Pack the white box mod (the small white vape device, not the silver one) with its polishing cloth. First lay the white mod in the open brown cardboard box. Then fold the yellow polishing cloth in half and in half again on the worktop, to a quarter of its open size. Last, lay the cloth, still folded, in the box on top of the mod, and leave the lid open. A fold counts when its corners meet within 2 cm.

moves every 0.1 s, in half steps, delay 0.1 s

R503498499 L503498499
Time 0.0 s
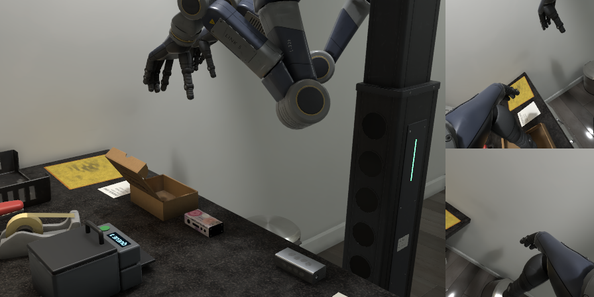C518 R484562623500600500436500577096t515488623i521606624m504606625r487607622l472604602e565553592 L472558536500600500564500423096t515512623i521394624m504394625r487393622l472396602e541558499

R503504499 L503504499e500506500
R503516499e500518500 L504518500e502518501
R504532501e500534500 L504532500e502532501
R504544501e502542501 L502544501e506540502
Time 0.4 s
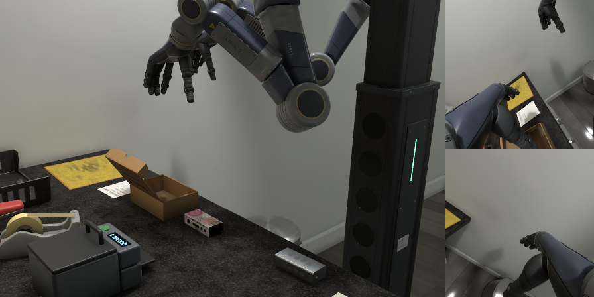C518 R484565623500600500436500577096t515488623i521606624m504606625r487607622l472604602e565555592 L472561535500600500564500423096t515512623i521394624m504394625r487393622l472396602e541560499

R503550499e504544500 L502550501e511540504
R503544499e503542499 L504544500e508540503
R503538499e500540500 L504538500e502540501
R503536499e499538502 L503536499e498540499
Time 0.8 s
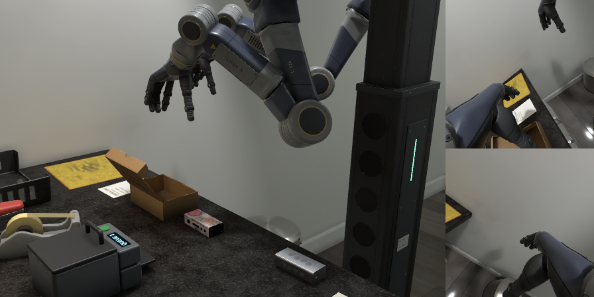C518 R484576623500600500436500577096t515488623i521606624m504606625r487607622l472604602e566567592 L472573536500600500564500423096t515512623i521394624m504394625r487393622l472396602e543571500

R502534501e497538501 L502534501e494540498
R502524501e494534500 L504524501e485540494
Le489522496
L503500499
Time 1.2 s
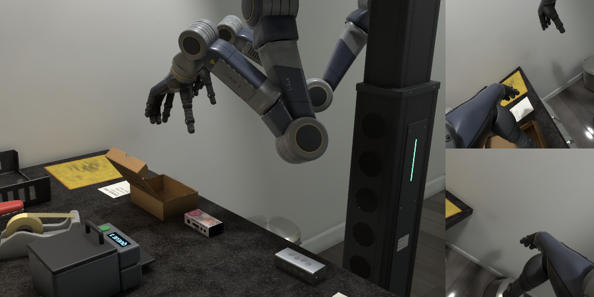C518 R483582623500600500436500577096t515488623i521606624m504606625r487607622l472604602e565573592 L472578536500600500564500423096t515512623i521394624m504394625r487393622l472396602e541578499

R504498500
hold
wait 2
Lr500502501
Li501500500m501500500r500525500l501510505
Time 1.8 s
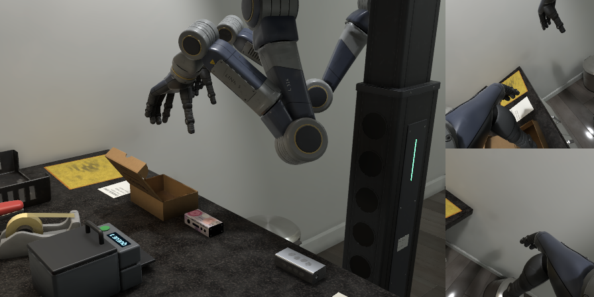C518 R484582623500600500436500577096t515488623i521606624m504606625r487607622l472604602e565573592 L472578536500600500564500423096t515512623i521394624m504394625r487393622l472396602e541578499

Li502500500m502500500r501555484l504540505
Li502500500r502558458l507562483
Lr502536447l506550456
Lr501511464l503522457
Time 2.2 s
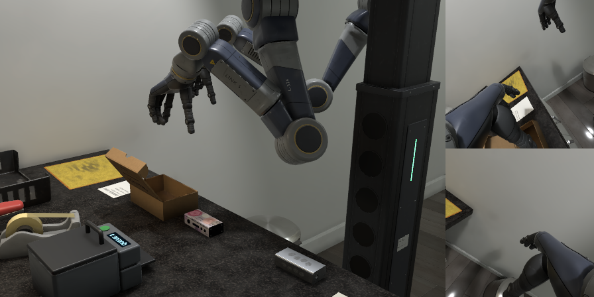C518 R484582623500600500436500577096t515488623i521606624m504606625r487607622l472604602e565573592 L472578536500600500564500423096t515512623i523394624m506394625r489456592l478452597e541578499

Lr501501486l500501478
Lr500499497l500500494
R506500502 L504500495r500500498l501500498
R522500510 L510500478l501500498e522486480
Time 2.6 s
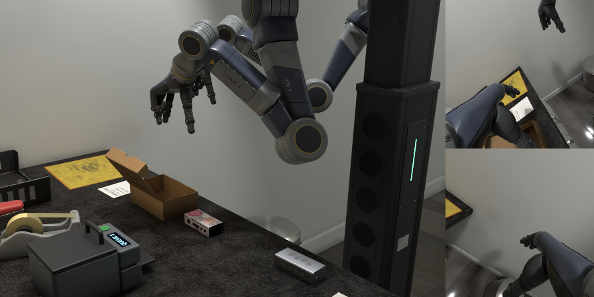C518 R484582623500600500436500577096t515488623i521606624m504606625r487607622l472604602e565573592 L472578536500600500564500423096t515512623i523394624m506394625r490460567l478461563e541578499

R540498519 L519502460e543474469
R560498529 L527504438l500500498e559474484
R575498539 L532506420e562476500
R584500544 L535508413l500500499e567464491
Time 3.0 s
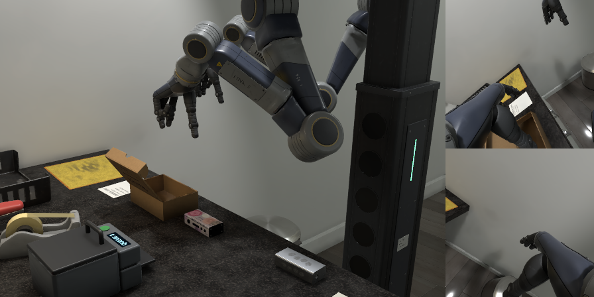C518 R494582628500600500436500577096t515488623i521606624m504606625r487607622l472604602e573578593 L476579524500600500564500423096t515512623i523394624m506394625r490460566l479462561e553573496

R588500545 L536510409l500499499e566456484
R588500543 L537508405e551466493
R587500543 L537508407e537476499
R579500540 L533508416
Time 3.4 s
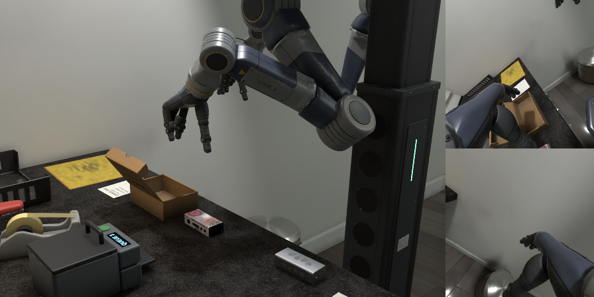C518 R513582638500600500436500577096t515488623i521606624m504606625r487607622l472604602e584582595 L484581504500600501564501423096t515512623i523394624m506394625r490460566l478461559e565565494

R566500535 L528506429
R548500526 L522506446
R532500516 L513504464
R516500508 L506502483
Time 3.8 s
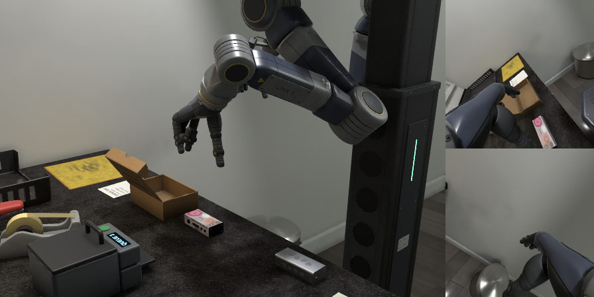C518 R525582645500600500436500577096t515488623i521606624m504606625r487607622l472604602e590584596 L490583490500600501564501423096t515512623i523394624m506394625r490460566l478461559e568562493

hold
hold
hold
L501516498
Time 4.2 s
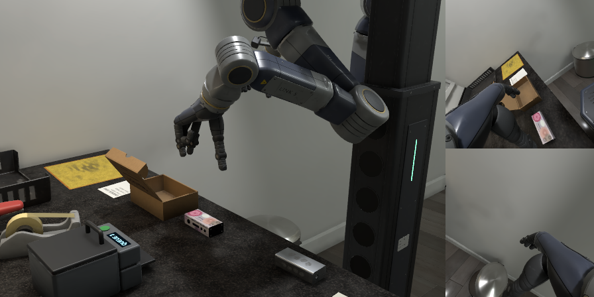C518 R527582646500600500436500577096t515488623i521606624m504606625r487607622l472604602e590584596 L490583488500600500564500423096t515512623i523394624m506394625r490460566l478461559e568562493

L502536494
L502554490
L501568485
L501576485
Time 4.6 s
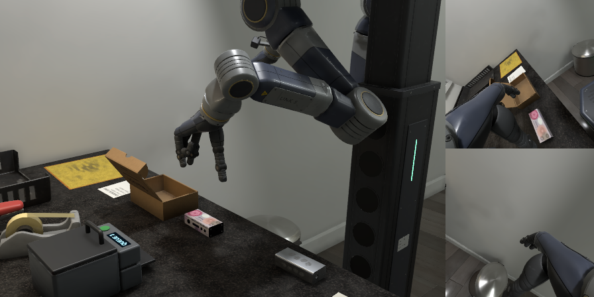C518 R527582646500600500436500577096t515488623i521606624m504606625r487607622l472604602e590584596 L490593487500600500564500423096t515512623i523394624m506394625r490460566l478461559e568565497

L501574485
L502562490
L502550494
L501544496
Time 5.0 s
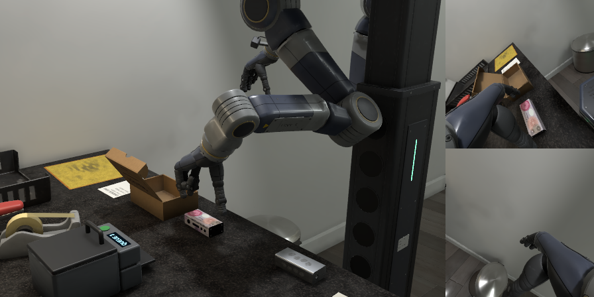C518 R526582646500600500436500577096t515488623i521606624m504606625r487607622l472604602e590584596 L490608484500600500564500423096t515512623i523394624m506394625r490460566l478461559e567567501

L501540498
L502536501
L502528501
L502514501
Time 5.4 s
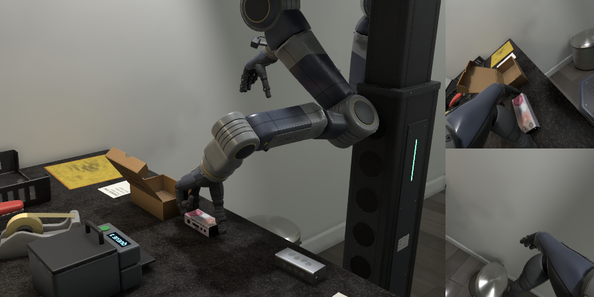C518 R526582646500600500436500577096t515488623i521606624m504606625r487607622l472604602e590584596 L490617484500600500564500423096t515512623i523394624m506394625r490460566l478461559e566569503

hold
hold
Lt500496501i500504501m500504500
Lt500488501m500512500
Lm500512500
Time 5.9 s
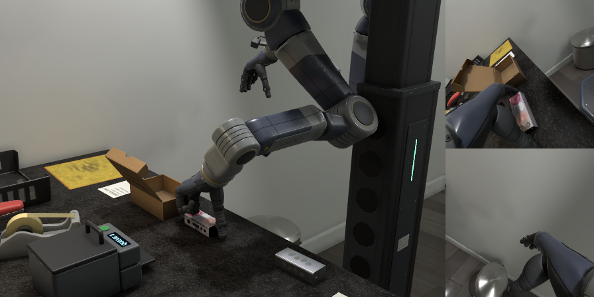C518 R527582646500600500436500577096t515488623i521606624m504606625r487607622l472604602e590584596 L490618484500600500564500423096t515510624i523396625m506396625r490460566l478461559e566569504

Lt500494500m500511500
Lt500495500m500499500
Lt500488501i500507501m500505500r500500499
Lt500477500i500513502m500510500r500500497l501500497
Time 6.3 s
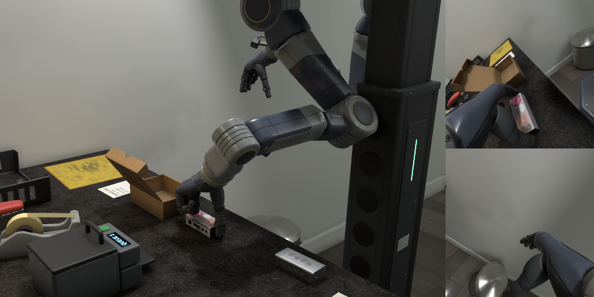C518 R527582646500600500436500577096t515488623i521606624m504606625r487607622l472604602e590584596 L490618484500600500564500423085t515501624i523398625m506403625r490460566l478461559e566569504

Lt501470499i500516503m500517500
Li500512502m500517499r500500497
Lt501469498i499514501m500519499r500500497l501500498
L501502498l501500498
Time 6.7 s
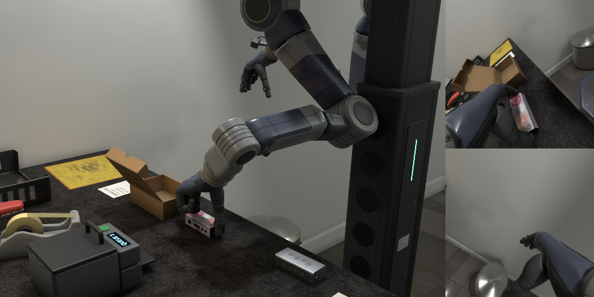C518 R527582646500600500436500577096t515488623i521606624m504606625r487607622l472604602e590584596 L490618484500600500564500423080t515498625i524403626m506404625r490460563l479461557e566569504

Lr500500497l500500498
hold
L501498498r500499497l500500498
L503484499
L502462501
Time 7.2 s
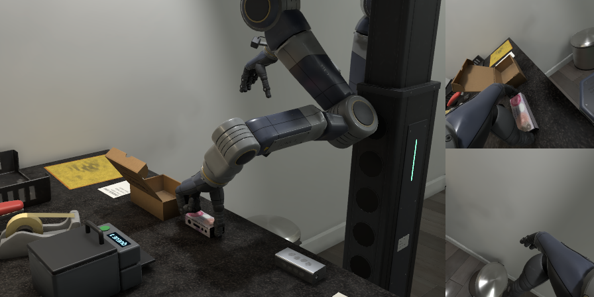C518 R527582646500600500436500577096t515488623i521606624m504606625r487607622l472604602e590584596 L490617484500600500564500423079t515498625i523404626m506404625r490460558l479461553e567568503

L499440502t501468497i499512501r500499499l500499499
L495428507
L482434525
L464448546r500499499l500499499
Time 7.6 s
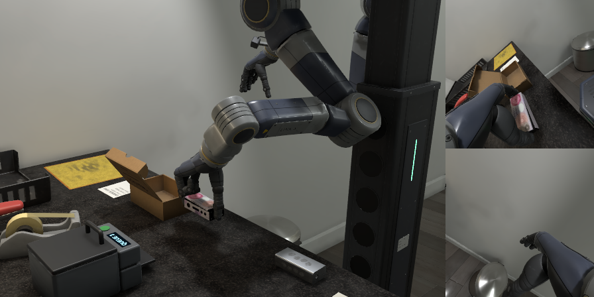C518 R527582646500600500436500577096t515488623i521606624m504606625r487607622l472604602e590584596 L489604485500600500564500423079t516498624i523404626m506404625r490459557l478460552e567567499

R502500501 L452470561
L444488571
L441496572t501469498r499499499e459526502
L445498569e456526503
